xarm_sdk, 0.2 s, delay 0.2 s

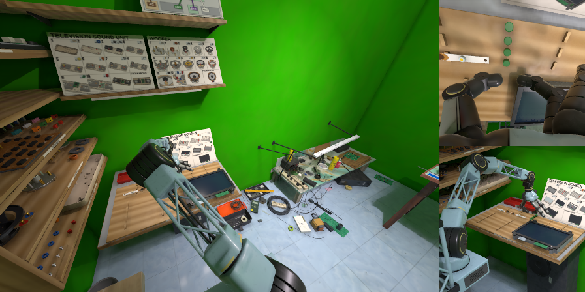R 881 146 79, 0 -9 -100, 7 -99 9, 26, tips 0 -30 158, 30 124 157, 0 20 160, -30 125 157. Base. Camera 22 168 839, 77 -34 -54, -40 -91 0
arm.set_servo_cartesian([881.3, 146.4, 79.3, 175.1, 0.4, 3.9])
arm.set_gripper_position(145)
arm.move_thumb(0.0, -29.5, 157.7)
arm.move_index(30.3, 124.3, 157.0)
arm.move_middle(0.0, 19.7, 160.2)
arm.move_ring(-30.3, 124.7, 156.8)
base.move(0.0, 0.0, 0.0)

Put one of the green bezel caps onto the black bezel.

arm.set_servo_cartesian([889.1, 156.2, 64.4, 175.2, 0.0, 0.1])
arm.set_gripper_position(99)
arm.move_thumb(0.0, -21.2, 158.2)
arm.move_index(30.3, 124.3, 157.1)
arm.move_middle(0.0, 19.8, 160.3)
arm.move_ring(-30.3, 124.6, 156.9)
